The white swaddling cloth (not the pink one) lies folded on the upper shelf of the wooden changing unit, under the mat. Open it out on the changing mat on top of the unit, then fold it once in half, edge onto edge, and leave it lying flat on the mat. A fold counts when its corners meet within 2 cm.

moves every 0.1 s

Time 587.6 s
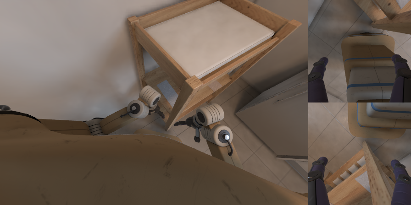C564 R550645281500600500402500521126t500426646i500574647e571606219 L497650301500600500598500479126t500575646i500426647e442604266 E513565

R500499499 L500499499
Re494500499
Re484500497
Re477499496
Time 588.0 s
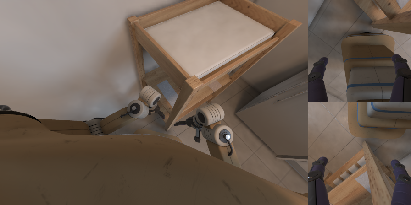C564 R550645280500600500402500521126t500426646i500574647e568606218 L497650301500600500598500479126t500575646i500426647e442604266 E513565

Re476497497
Rt500502500i500498500e476497498
R504503501503503501500t500512500i500488500e486498496
R510509503505507502500e498499490
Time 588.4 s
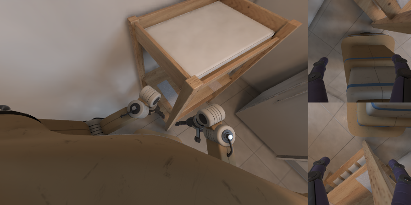C564 R552646281498600502403498524116t500434647i500566647e559605216 L497650301500600500598500479126t500575646i500426647e442604266 E513565

R516515505508510503500t500510499i500490499
R519519506510512504500t500507499i500490499
R522520507512513505500t500506500i500489500
R523521507513514505500t500505500i500488500
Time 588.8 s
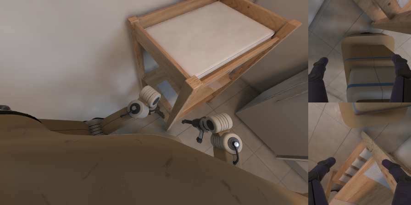C564 R560655285493598517409487540093t500443646i500553647e561604209 L497650301500600500598500479126t500575646i500426647e442604266 E513565

R522521507512514505500t500506500i500495500
R522521507512514505500t500507500i500495500
R518523510511514506500t500508500i500496500
R513525515510514508500t500501501i500491500e488500509
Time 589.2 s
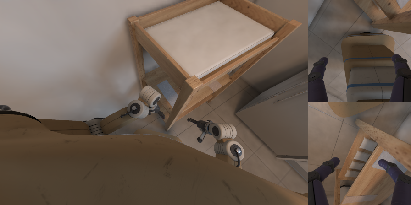C564 R568665289489594534421472554078t500452646i500546647e555602205 L497650301500600500598500479126t500575646i500426647e442604266 E513565

R506526519509513510500t500497500i500499500e502504515
R500527523507512513500t500502500i500501500e510506519
R496527525506511514500i500502500
R494528527506511514500t500510500i500486499
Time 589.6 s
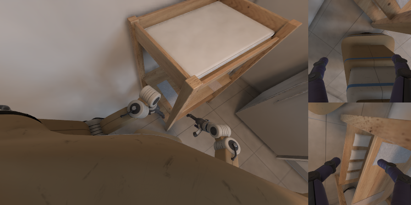C564 R567678299479587545439453563074t500453646i500544647e557604214 L497650301500600500598500479126t500575646i500426647e442604266 E513565

R494528527506511514500t500501500i500501500
R494528527505511514500t500499500i500503500
R493524526504509512500t500498500
R491518525503506508500
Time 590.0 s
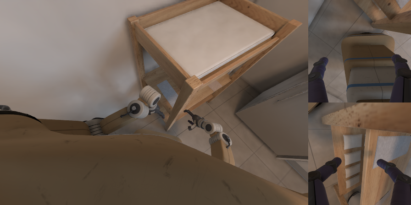C564 R564689311470579554458438567073t500454646i500544647e562605227 L497650301500600500598500479126t500575646i500426647e442604266 E513565

R489514523502504505500
R490510521501503502500
R490507519501501501500
R489505518
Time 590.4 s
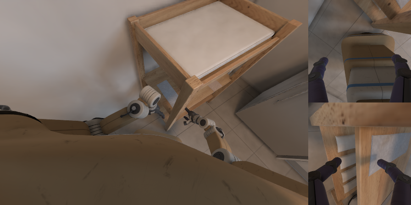C564 R560693319469576556463436567073t500454646i500544646e566604238 L497650301500600500598500479126t500575646i500426647e442604266 E513565

R493502512
R497500505
hold
hold
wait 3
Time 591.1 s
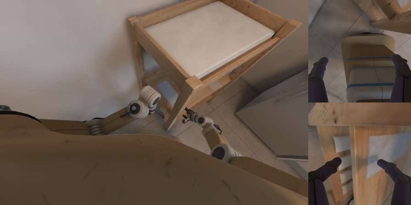C564 R558695322469576556463436567073t500454646i500544646e567603243 L497650301500600500598500479126t500575646i500426647e442604266 E513565

R499497499
hold
hold
hold
R500499501
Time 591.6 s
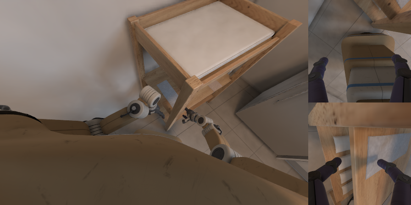C564 R558694322469577556463436567073t500454646i500544646e567603242 L497650301500600500598500479126t500575646i500426647e442604266 E513565

R498501502
R497503502
R497503501
R498502500
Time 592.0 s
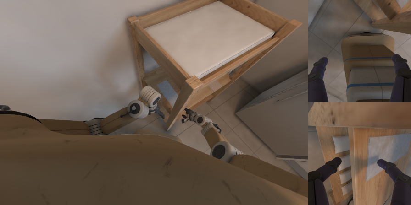C564 R557696323469576556463436567073t500454646i500544646e568602245 L497650301500600500598500479126t500575646i500426647e442604266 E513565

R499501500
hold
R499500500
R500500497
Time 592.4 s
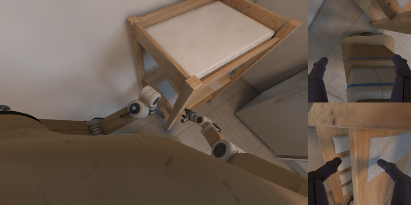C564 R557697323469576556463436567073t500454646i500544646e569602246 L497650301500600500598500479126t500575646i500426647e442604266 E513565

R505500491
R509500485
R510500482
R511500482
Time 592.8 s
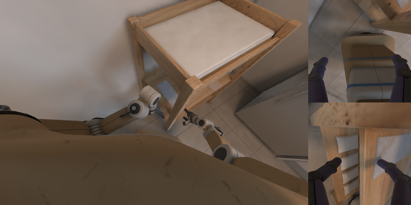C564 R560697318469577556463436567073t500454646i500544646e569604241 L497650301500600500598500479126t500575646i500426647e442604266 E513565

R510500484
R508500487
R504500492
hold
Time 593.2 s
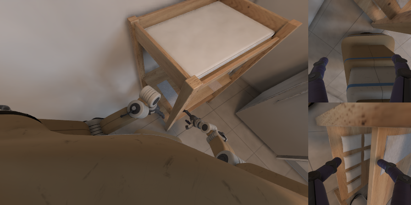C564 R563698313469577556463436567073t500454646i500544646e570605237 L497650301500600500598500479126t500575646i500426647e442604266 E513565

hold
R496494506
R492491512
R487493519
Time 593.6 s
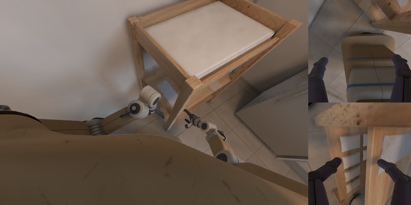C564 R562696315469577556463436567073t500454646i500544646e569604237 L497650301500600500598500479126t500575646i500426647e442604266 E513565

R485497523
R488500519
R492501511
hold
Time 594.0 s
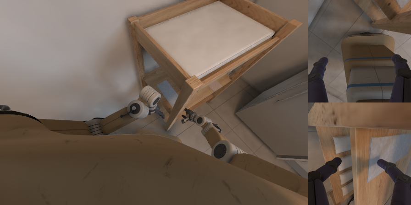C564 R557696323469576556463435567073t500454646i500544646e569602246 L497650301500600500598500479126t500575646i500426647e442604266 E513565

R499499501
hold
hold
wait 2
R499499499
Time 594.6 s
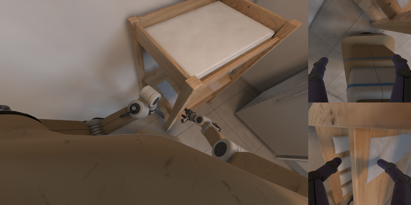C564 R557697324469576556463436567073t500454646i500544646e569602247 L497650301500600500598500479126t500575646i500426647e442604266 E513565

R499501499
R500503499
R501503499
R500503500
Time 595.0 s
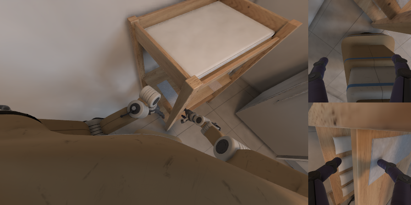C564 R557698324469576556463436567073t500454646i500545646e571601249 L497650301500600500598500479126t500575646i500426647e442604266 E513565

R499503500
hold
R500497499
Ri500497501
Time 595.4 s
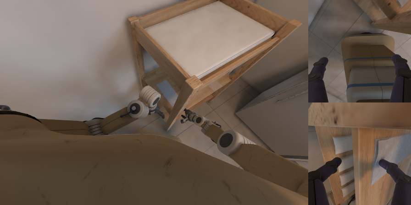C564 R557699324468576557463435566077t500454646i500548646e574599253 L497650301500600500598500479126t500575646i500426647e442604266 E513565

Ri500496501
hold
Ri500496500
hold
Ri500496500
R500499498
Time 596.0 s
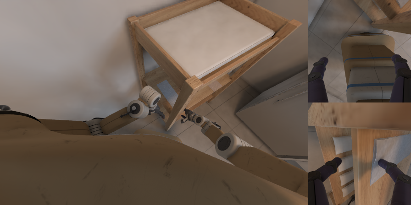C564 R557699324468576556463435567075t500455646i500546647e573600252 L497650301500600500598500479126t500575646i500426647e442604266 E513565

R501499497i500496500
R504499493
R507499488i500495500
R508499485
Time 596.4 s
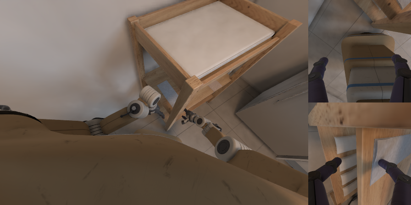C564 R558699321469576556463435567075t500455646i500546647e572601248 L497650301500600500598500479126t500575646i500426647e442604266 E513565

R508499485
R508500485
R508500485i500494500
R508499486
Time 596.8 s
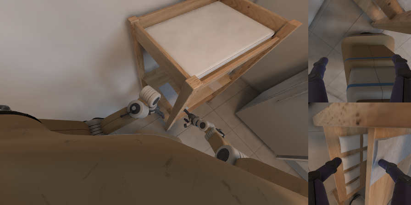C564 R562699316469576556463435567075t500455646i500546647e572604240 L497650301500600500598500479126t500575646i500426647e442604266 E513565

R507499488
Ri500494500
R501500497
hold
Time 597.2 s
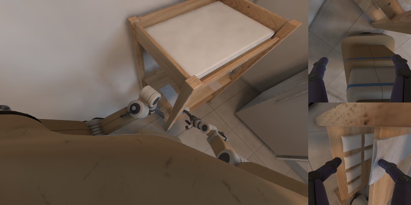C564 R564699313469576556463435567075t500455646i500546647e572604238 L497650301500600500598500479126t500575646i500426647e442604266 E513565

Ri500493500
hold
hold
hold
R498497500500501500500i500496500
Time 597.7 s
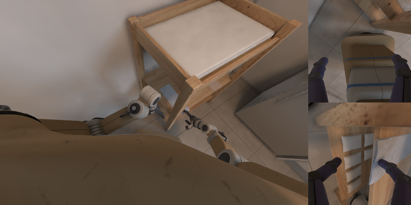C564 R564699313469576557463435566074t500455646i500546646e572604238 L497650301500600500598500479126t500575646i500426647e442604266 E513565

R497495501501502501500t500504500i500492500
R497494502502502502500i500495500
R498494502503502502500t500504500i500495500
R498495502503501501500t500504500i500496500
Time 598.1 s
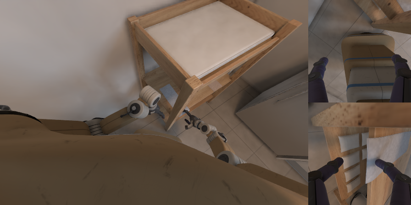C564 R563697314468574560466432566064t500459646i500539647e570605236 L497650301500600500598500479126t500575646i500426647e442604266 E513565

R498496502504501501500t500502500i500496500
R498497502504501502500t500508499i500488499
R499497501503501502500t500505500i500495500
R498497501503501501500t500505500i500497500
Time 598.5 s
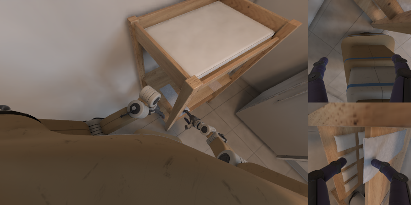C564 R562696315468570564469428563049t500465646i500531646e571605237 L497650301500600500598500479126t500575646i500426647e442604266 E513565

R497498501503501501500t500503500i500496500
R498497502503501502500t500508498i500487497
R499497502503501502500t500505500i500496500
R499497501504502501500t500504501
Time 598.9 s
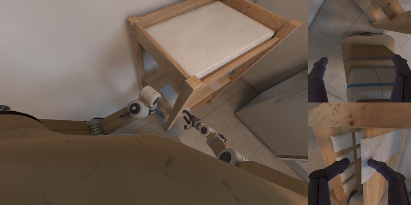C564 R561696316467566567472425560036t500472645i500524645e573604238 L497650301500600500598500479126t500575646i500426647e442604266 E513565

R499497501504502501500t500502500i500497500
R498497501503501502500t500504500i500498501
R499496501503501501500t500504499i500495499
R498496501t500503501i500498501
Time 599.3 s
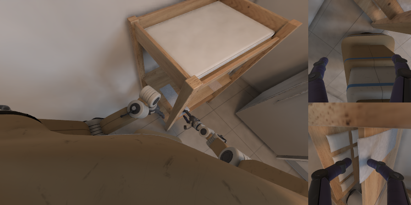C564 R561695317468562571474422557029t500476645i500522646e574604239 L497650301500600500598500479126t500575646i500426647e442604266 E513565

R498496501t500502500i500496500
R499497501t500507498i500489497
R499496501t500505500i500496500
R499496501i500498501
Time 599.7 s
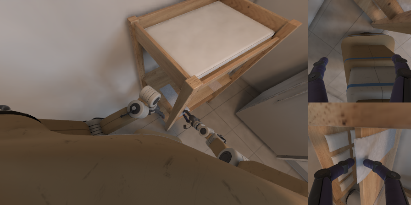C564 R561694317468562571474422557017t500482645i500516645e573604239 L497650301500600500598500479126t500575646i500426647e442604266 E513565

R499496500t500502501i500499502
R499495501t500504501i500497501
R499496500t500504500i500495500
R500496499t500505500i500495500
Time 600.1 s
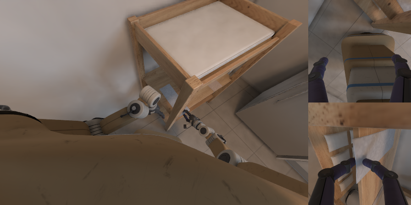C564 R561693318468562571474422557010t500486646i500513647e572604237 L497650301500600500598500479126t500575646i500426647e442604266 E513565

R501496498t500505500i500495500
Rt500505500i500495500
Rt500505500i500495500
R499498500t500505500i500494500
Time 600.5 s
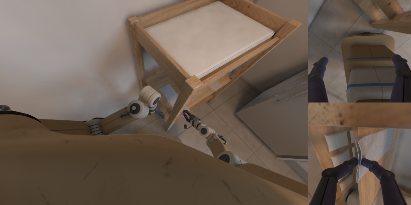C564 R561692317468562571474422557002t500491647i500509648e571605236 L497650301500600500598500479126t500575646i500426647e442604266 E513565

Rt500506499i500493499
Rt500507499i500497499
Rt500506497i500491496
Rt500512494i500481491
Rt500517491i500473486
Rt500519490i500471484
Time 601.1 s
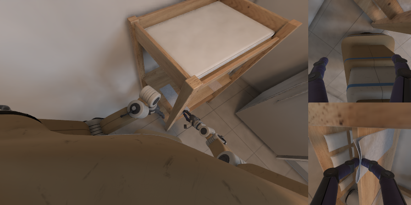C564 R561692318468562571474422557000t500493647i500509648e571605236 L497650301500600500598500479126t500575646i500426647e442604266 E513565

hold
R500499499
hold
hold
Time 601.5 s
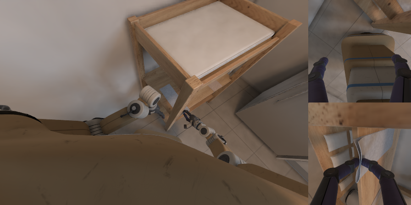C564 R561692318468562571474422557000t500493647i500509648e571605236 L497650301500600500598500479126t500575646i500426647e442604266 E513565

hold
hold
hold
hold
hold
